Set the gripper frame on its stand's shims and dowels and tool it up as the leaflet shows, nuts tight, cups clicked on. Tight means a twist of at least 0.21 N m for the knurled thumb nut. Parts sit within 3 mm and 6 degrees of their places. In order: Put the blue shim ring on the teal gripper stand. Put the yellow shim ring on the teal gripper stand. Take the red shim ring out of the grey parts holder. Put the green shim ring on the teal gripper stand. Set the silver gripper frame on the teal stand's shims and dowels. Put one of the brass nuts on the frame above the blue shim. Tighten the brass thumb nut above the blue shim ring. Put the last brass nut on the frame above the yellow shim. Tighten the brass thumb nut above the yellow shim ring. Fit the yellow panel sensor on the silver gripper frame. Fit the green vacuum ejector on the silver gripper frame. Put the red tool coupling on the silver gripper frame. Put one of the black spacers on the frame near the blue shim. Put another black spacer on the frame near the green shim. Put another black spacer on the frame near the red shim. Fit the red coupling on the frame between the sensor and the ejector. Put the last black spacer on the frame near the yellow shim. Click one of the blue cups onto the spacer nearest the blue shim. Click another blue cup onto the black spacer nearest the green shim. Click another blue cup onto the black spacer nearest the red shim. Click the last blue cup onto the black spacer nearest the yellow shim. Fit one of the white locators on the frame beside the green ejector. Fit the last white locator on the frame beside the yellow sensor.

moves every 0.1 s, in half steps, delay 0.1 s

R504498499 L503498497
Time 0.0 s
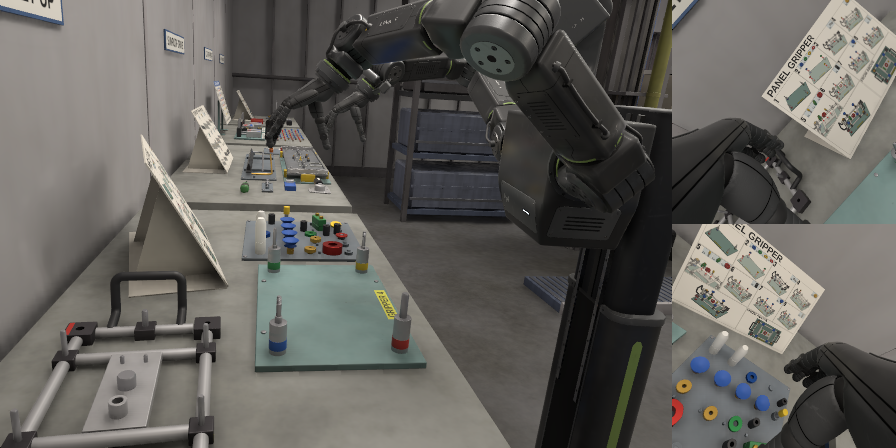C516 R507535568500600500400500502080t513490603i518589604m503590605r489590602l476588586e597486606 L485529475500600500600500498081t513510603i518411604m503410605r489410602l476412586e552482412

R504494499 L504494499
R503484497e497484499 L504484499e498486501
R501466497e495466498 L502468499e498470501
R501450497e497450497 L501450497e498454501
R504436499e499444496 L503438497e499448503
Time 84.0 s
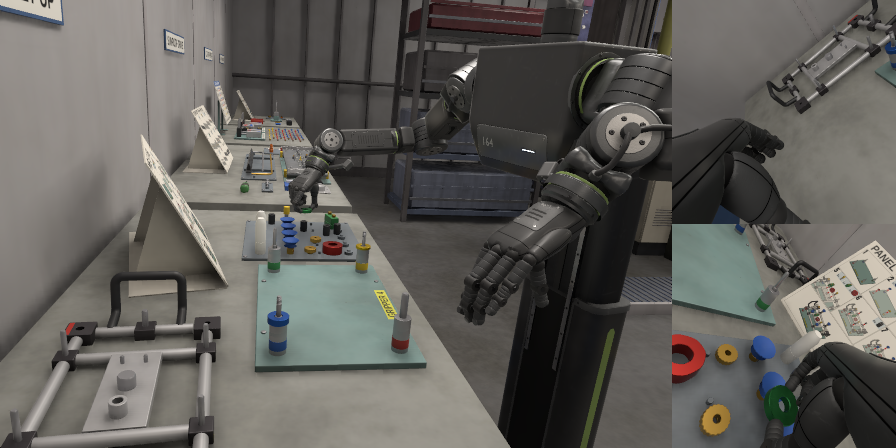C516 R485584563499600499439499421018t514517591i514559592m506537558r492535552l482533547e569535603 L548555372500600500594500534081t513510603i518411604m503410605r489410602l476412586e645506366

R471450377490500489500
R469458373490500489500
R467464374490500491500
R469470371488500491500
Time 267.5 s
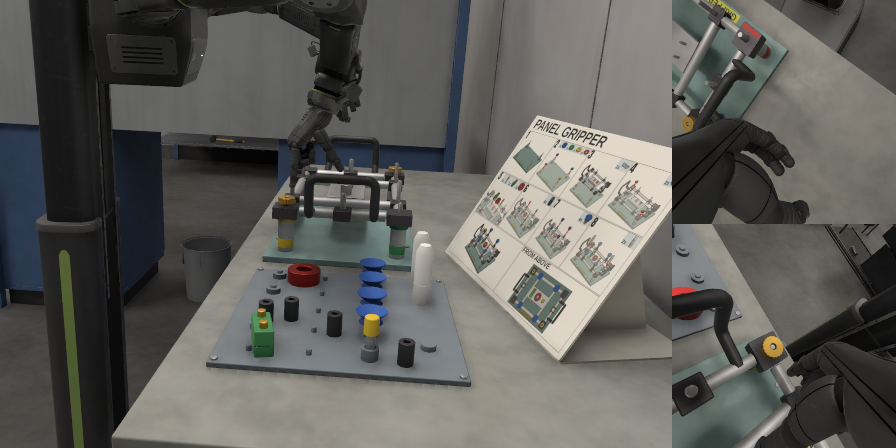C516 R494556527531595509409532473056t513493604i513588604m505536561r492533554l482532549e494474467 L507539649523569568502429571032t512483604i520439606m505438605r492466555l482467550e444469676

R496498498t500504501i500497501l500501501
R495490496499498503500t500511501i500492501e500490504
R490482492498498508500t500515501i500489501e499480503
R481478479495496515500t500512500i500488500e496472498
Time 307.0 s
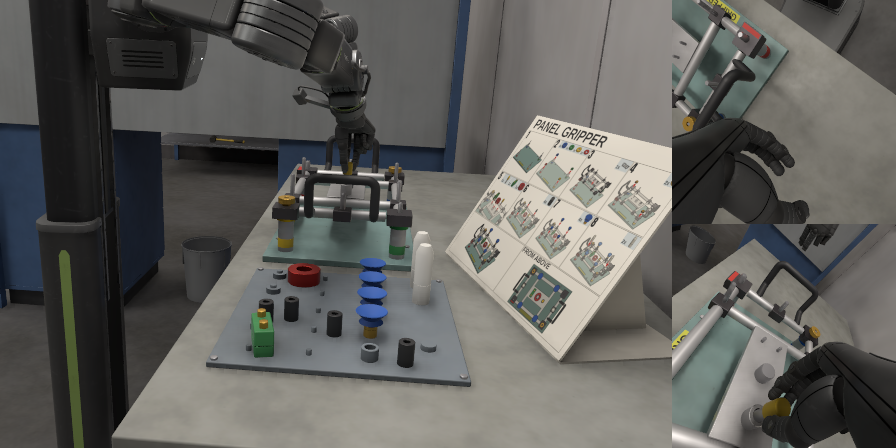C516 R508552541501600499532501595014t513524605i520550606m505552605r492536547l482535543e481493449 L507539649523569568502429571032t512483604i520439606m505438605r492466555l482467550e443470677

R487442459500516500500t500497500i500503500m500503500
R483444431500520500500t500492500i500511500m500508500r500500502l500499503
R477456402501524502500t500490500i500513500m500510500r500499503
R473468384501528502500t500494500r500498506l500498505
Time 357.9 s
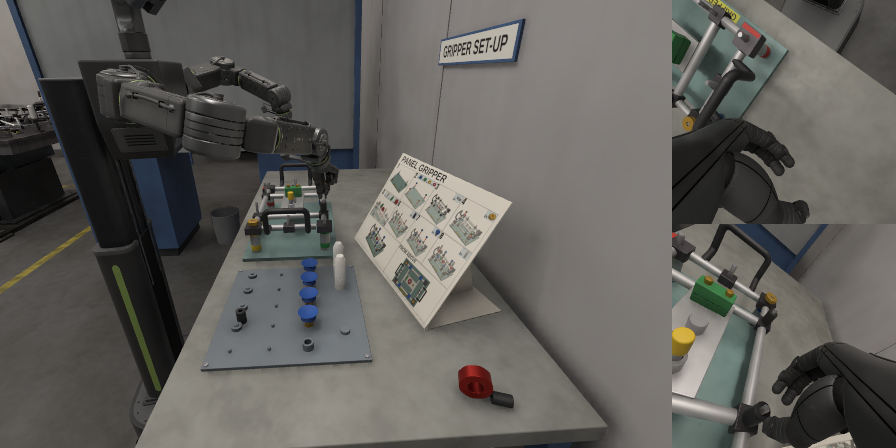C525 R489580475501600502532498595023t512522605i520559605m505557605r492535548l482535543e448521389 L452569591515569570494429571032t512483604i520439606m505438605r492466555l482467550e385499611

R459440407500518500500r500499506l500499504
R451462388499518503500i500499500r500499504l500500502
R446480378499518503500t501499500r500500503l500500501
R445496376499518503500r500500502l500500501
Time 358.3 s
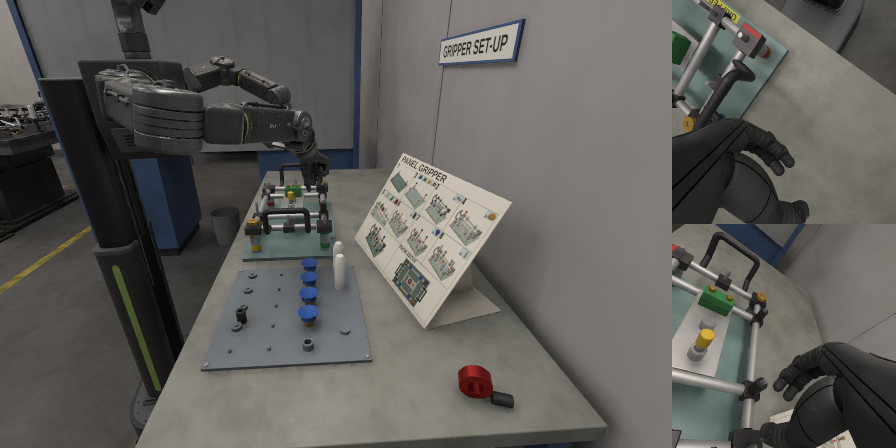C525 R481570457501600502544498590029t512518605i520561605m505561606r492534553l482533547e432516372 L452569591515569571494429571032t512483604i520439606m505438605r492466555l482467550e385499611

R444508374498520501500
R443518376498520501500l500500501
R443524376498520501500r500500501l500500501
R444530378499518503500l501499502
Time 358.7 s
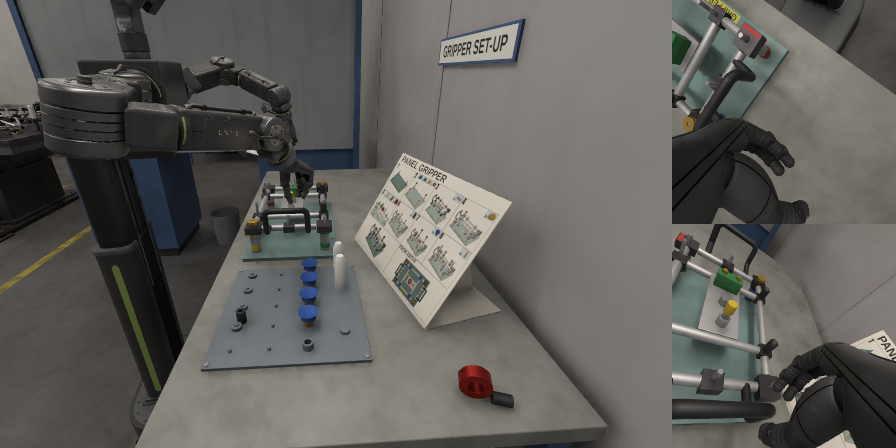C525 R473572438501600502553498585030t513518605i520561605m505561606r492534555l482533548e415514363 L452569591515569571494429571032t512483604i520439606m505438605r492466555l482467550e385499611

R446536378499518503500e384484475
R446542379499520503500e392486484
R447546381498520501500e398488493
R449550385498520501500e407488497
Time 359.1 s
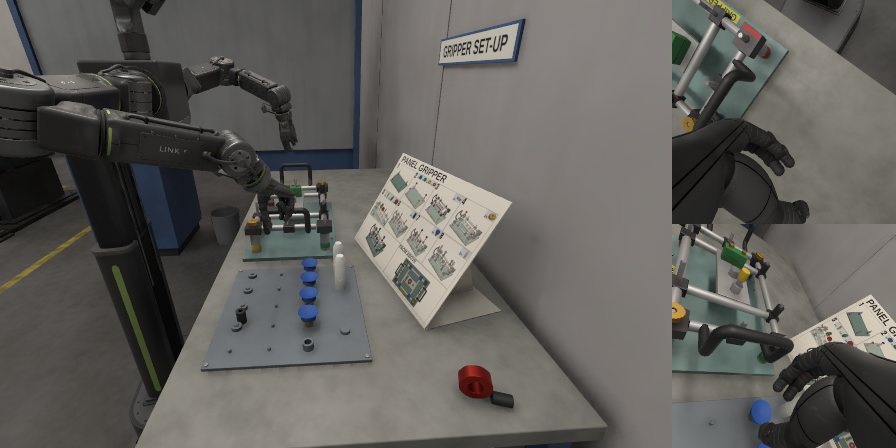C525 R464578417501600502562498578030t513518605i520561605m505561606r492534555l482532550e394511358 L452569591515569571494429571032t512483604i520439606m505438605r492466555l482467550e385499611

R448556387496518502500
R451562388496520502500
R453568394498520501500
R459572407498518501500
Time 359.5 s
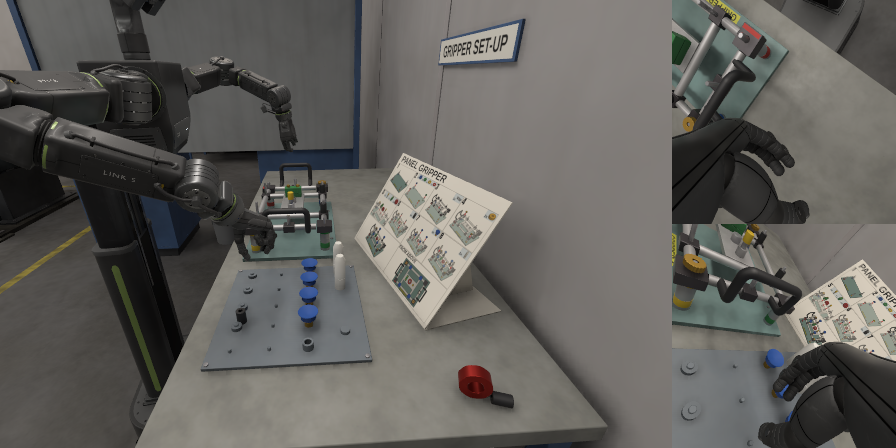C525 R456588397501600501571499570030t513518605i520561605m505561606r492534555l482532550e380509358 L452569591515569571494429571032t512483604i520439606m505438605r492466555l482467550e385499611

R465572421498516501500
R473566444498512501500
R481558462498510501500
R489542481
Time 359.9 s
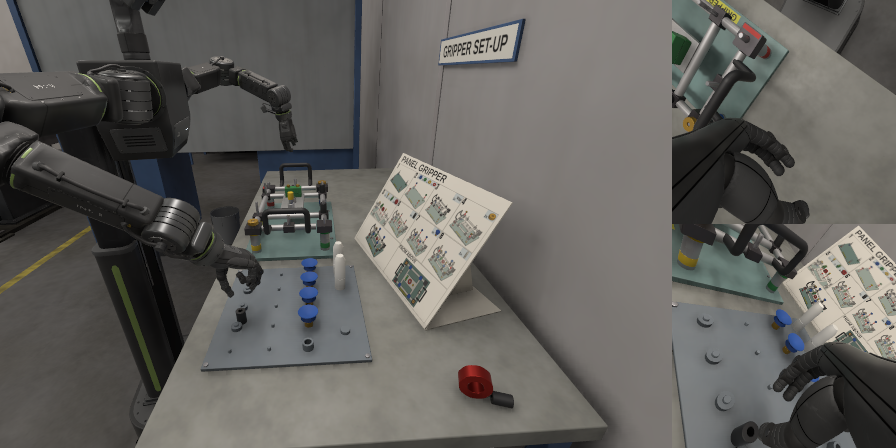C525 R450601384500600501577499564030t513518605i520560605m505561606r492534555l482532550e375512359 L452569591515569571494429571032t512483604i520439606m505438605r492466555l482467550e385499611

R494528492498504501500
hold
hold
R498500501
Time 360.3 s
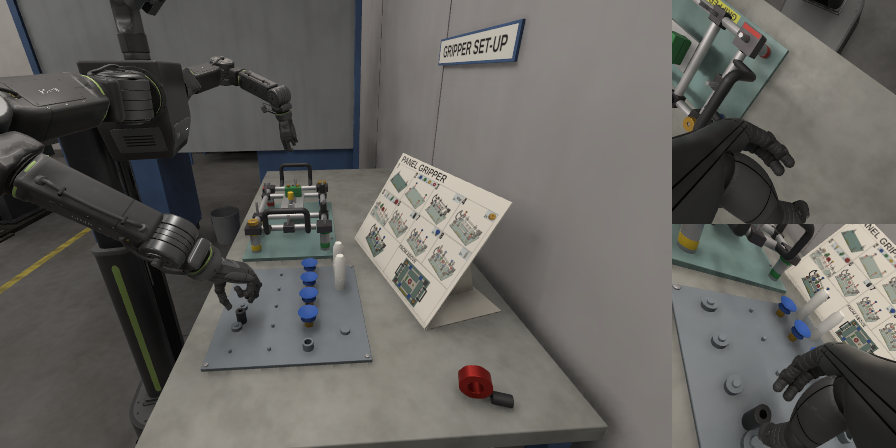C525 R449606382500600500579500562030t513518605i520560605m505561606r492534555l482532550e377514359 L452569591515569571494429571032t512483604i520439606m505438605r492466555l482467550e385499611

hold
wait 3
R499498503
hold
hold
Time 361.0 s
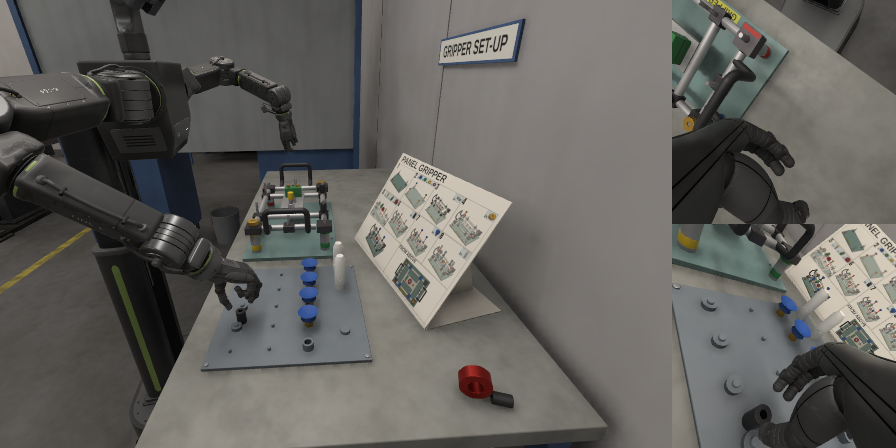C525 R449606382500600500579500562030t513518605i520560605m505561606r492534555l482532550e377514359 L452569591515569571494429571032t512483604i520439606m505438605r492466555l482467550e385499611

hold
R496508500
R496516500
R496524500
R497528499
